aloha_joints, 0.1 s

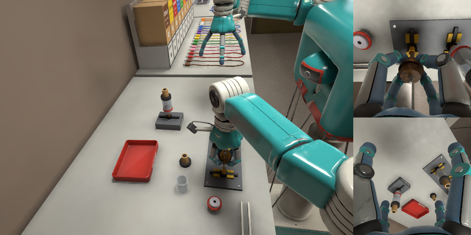R joints 93 29 -50 91 96 -114 -7, 416 -48 256, 0 0 -100, 0 100 0, 126, tips 0 -73 123, 72 0 123, 0 72 123, -72 0 123. L joints 65 70 -59 118 -91 90 13, 403 287 86, 0 0 -100, 67 -74 0, 21, tips 0 17 122, 17 0 122, 0 -18 122, -16 0 121. Torso joints 455. Base. Camera 425 689 564, 19 -76 -63, -98 -16 -10
[1.137, 1.225, -1.032, 2.060, -1.587, 1.579, 0.227, 0.17, 0.000, 0.017, 0.122, 0.017, 0.000, 0.122, 0.000, -0.018, 0.122, -0.016, 0.000, 0.121, 1.622, 0.503, -0.865, 1.587, 1.674, -1.985, -0.123, 1.00, 0.000, -0.073, 0.123, 0.072, 0.000, 0.123, 0.000, 0.072, 0.123, -0.072, 0.000, 0.123, 0.455, 0.000, 0.000, 0.000]

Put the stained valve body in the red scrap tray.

[1.141, 1.229, -1.028, 2.062, -1.579, 1.583, 0.226, 0.05, 0.000, 0.013, 0.120, 0.011, 0.000, 0.119, 0.000, -0.011, 0.119, -0.011, 0.000, 0.119, 1.622, 0.503, -0.865, 1.587, 1.674, -1.985, -0.123, 1.00, 0.000, -0.073, 0.123, 0.072, 0.000, 0.123, 0.000, 0.072, 0.123, -0.072, 0.000, 0.123, 0.455, 0.000, 0.000, 0.000]
